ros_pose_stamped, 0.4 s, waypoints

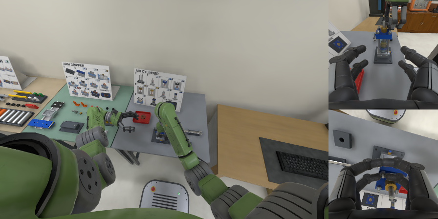R 417 54 149, 0 0 -100, -25 97 0, 0, tips 18 -5 129, 18 4 129, -18 12 131, -18 -13 132. L 461 259 160, 0 -97 -26, -100 0 0, 72, tips 18 44 147, 18 -44 147, -18 -43 147, -18 44 146. Base. Camera 106 12 846, 58 8 -81, 14 -99 0
right_pose: {position: {x: 0.4168, y: 0.0543, z: 0.1490}, orientation: {x: -0.128, y: 0.992, z: 0.000, w: 0.000}}
right_gripper: {position: 0.0000}
right_thumb: {thumb_x: 0.0181, thumb_y: -0.0054, thumb_z: 0.1291}
right_index: {index_x: 0.0184, index_y: 0.0039, index_z: 0.1293}
right_middle: {middle_x: -0.0184, middle_y: 0.0117, middle_z: 0.1314}
right_ring: {ring_x: -0.0184, ring_y: -0.0133, ring_z: 0.1318}
left_pose: {position: {x: 0.4610, y: 0.2585, z: 0.1596}, orientation: {x: 0.560, y: -0.560, z: 0.431, w: 0.431}}
left_gripper: {position: 0.0722}
left_thumb: {thumb_x: 0.0184, thumb_y: 0.0440, thumb_z: 0.1466}
left_index: {index_x: 0.0184, index_y: -0.0442, index_z: 0.1467}
left_middle: {middle_x: -0.0184, middle_y: -0.0434, middle_z: 0.1469}
left_ring: {ring_x: -0.0184, ring_y: 0.0443, ring_z: 0.1464}
base: {forward: 0.0000, left: 0.0000, turn_left: 0.000}

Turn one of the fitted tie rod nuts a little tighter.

right_pose: {position: {x: 0.4170, y: 0.0541, z: 0.1483}, orientation: {x: -0.128, y: 0.992, z: 0.000, w: 0.000}}
right_gripper: {position: 0.0026}
right_thumb: {thumb_x: 0.0181, thumb_y: -0.0145, thumb_z: 0.1301}
right_index: {index_x: 0.0184, index_y: 0.0138, index_z: 0.1303}
right_middle: {middle_x: -0.0184, middle_y: 0.0146, middle_z: 0.1304}
right_ring: {ring_x: -0.0184, ring_y: -0.0143, ring_z: 0.1298}
left_pose: {position: {x: 0.4611, y: 0.2587, z: 0.1596}, orientation: {x: 0.560, y: -0.560, z: 0.431, w: 0.431}}
left_gripper: {position: 0.0719}
left_thumb: {thumb_x: 0.0184, thumb_y: 0.0439, thumb_z: 0.1466}
left_index: {index_x: 0.0184, index_y: -0.0443, index_z: 0.1467}
left_middle: {middle_x: -0.0184, middle_y: -0.0437, middle_z: 0.1469}
left_ring: {ring_x: -0.0184, ring_y: 0.0439, ring_z: 0.1472}
base: {forward: 0.0000, left: 0.0001, turn_left: 0.000}
